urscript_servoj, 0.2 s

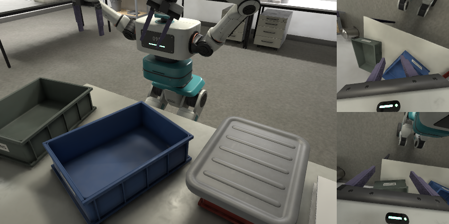R joints 148 47 -104 95 -47 114 -127, 349 -249 306, 0 1 -100, 0 100 1, 128. L joints 163 40 -122 95 -37 82 -104, 409 145 341, 29 -31 -91, -41 82 -41, 56. Torso joints 204. Camera 1174 689 651, -71 -42 -57, -52 86 1
servoj([2.5765, 0.8191, -1.8146, 1.6552, -0.8235, 1.9961, -2.2219]) # right
rq_move(0) # right
servoj([2.8370, 0.6925, -2.1297, 1.6618, -0.6531, 1.4247, -1.8228]) # left
rq_move(143) # left
set_torso([0.204])

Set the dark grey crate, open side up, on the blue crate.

servoj([2.6737, 0.8951, -1.9475, 1.6650, -0.8435, 2.0112, -2.3355]) # right
servoj([2.7967, 0.7841, -2.0580, 1.8044, -0.7718, 1.3004, -1.5855]) # left
